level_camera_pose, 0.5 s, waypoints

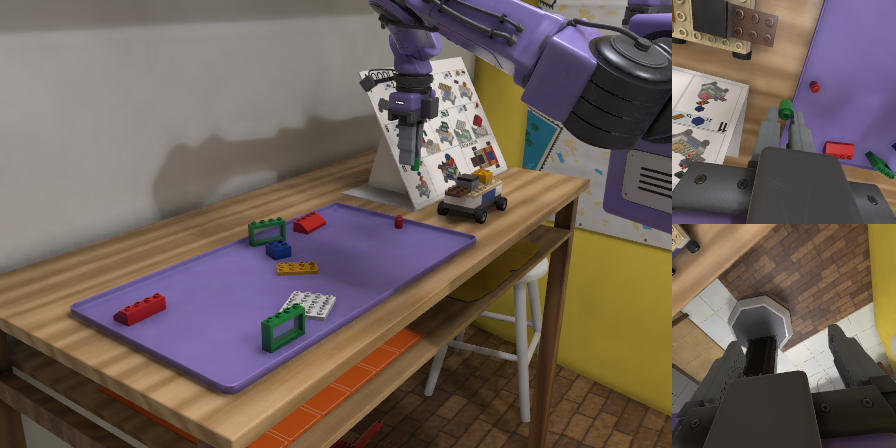R 574 121 1255, 0 100 0, 87 0 49, 94. L 140 297 1209, 0 100 0, -56 0 -83, 14. Camera 424, 0 34 94, 100 0 0
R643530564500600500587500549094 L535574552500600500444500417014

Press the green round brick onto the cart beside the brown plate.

R644530564500600500587500549094 L552583561500600500441500419000
